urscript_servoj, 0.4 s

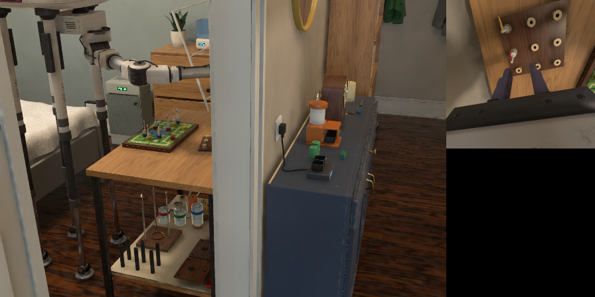R joints 35 84 -87 68 84 -90 -71, 873 -12 93, -1 0 -100, -97 -24 1, 33. Torso joints 676. Base. Camera 1566 -1974 820, -32 87 -38, 94 34 -1
servoj([0.6156, 1.4619, -1.5220, 1.1881, 1.4599, -1.5793, -1.2467])
rq_move(179)
set_torso([0.676])
set_base([0.000, 0.000, 0.0000])

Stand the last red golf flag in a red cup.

servoj([0.5648, 1.3938, -1.5395, 1.0590, 1.4026, -1.5115, -1.3196])
